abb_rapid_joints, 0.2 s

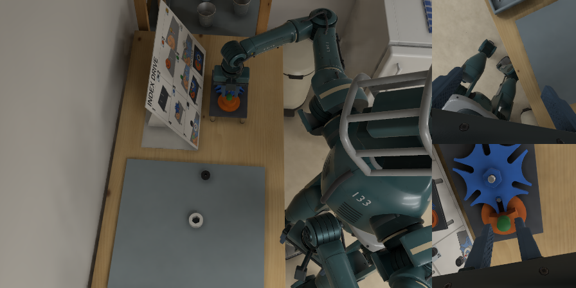R joints 107 118 -108 124 -98 92 -59, 230 -492 114, 0 0 -100, -92 39 0, 30. L joints 116 41 -83 132 -60 94 -57, 273 117 289, 0 0 -100, 50 -87 0, 110. Torso joints 432. Base. Camera 606 316 1460, -18 -42 -89, -94 34 3
T_ROB_R: MoveAbsJ [106.6,117.8,-107.7,124.3,-97.9,91.7,-59.5], vmax, fine, tool0;
T_ROB_R: g_MoveTo 30.5;
T_ROB_L: MoveAbsJ [115.7,40.8,-83.5,131.7,-59.8,93.7,-56.8], vmax, fine, tool0;
T_ROB_L: g_MoveTo 110.0;
Set_torso [432.0];
Set_base [0.0,0.0,0.0];

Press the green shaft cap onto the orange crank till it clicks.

T_ROB_R: MoveAbsJ [106.6,117.7,-107.6,124.4,-97.8,91.8,-59.5], vmax, fine, tool0;
